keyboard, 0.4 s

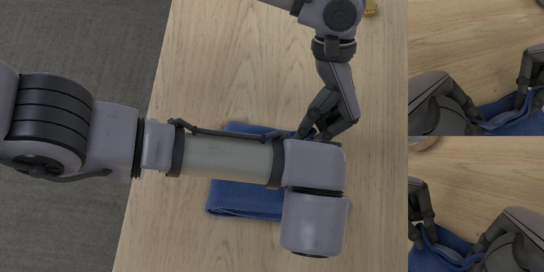R 115 884 472, -44 65 62, 84 54 3, 0, tips 12 37 126, 21 51 126, 5 45 63, -12 43 56, -28 40 51. L 133 881 560, -63 65 -42, -77 -54 32, 0, tips 11 -38 126, 21 -53 126, 5 -45 63, -12 -43 56, -28 -40 51. Base. Camera 918, -2 84 55, 100 2 0

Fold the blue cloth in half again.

R> d1 f2 s2 i1 l3 z7 thumb -2 -31 5 index 3 31 6 middle 0 0 6 ring 0 -3 7 little 1 -2 6 L> d2 f4 w1 k2 l3 z7 thumb -1 33 5 index 3 -33 8 middle 0 0 6 ring 0 1 5 little 0 1 3
